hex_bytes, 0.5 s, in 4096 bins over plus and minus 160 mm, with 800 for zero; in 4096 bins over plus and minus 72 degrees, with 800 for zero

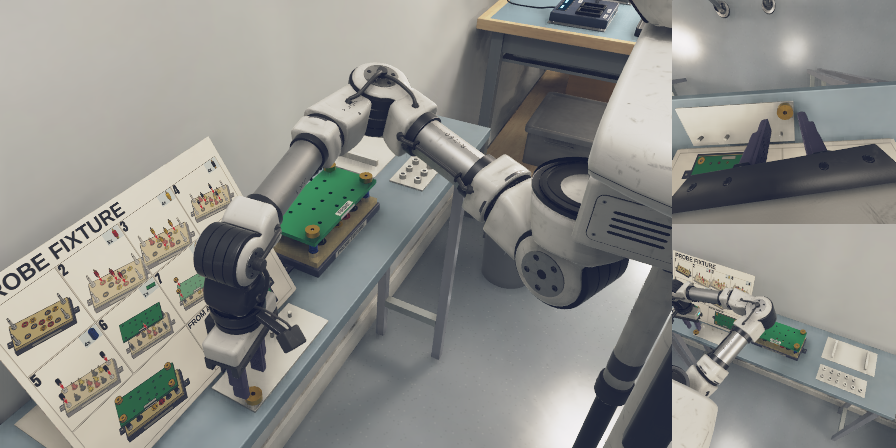R -127 657 503, 0 100 1, -37 1 -93, 38. Base. Camera 710, -1 61 79, 100 1 0

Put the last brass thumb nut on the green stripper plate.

80781885D7FE8057AFA6F800800800
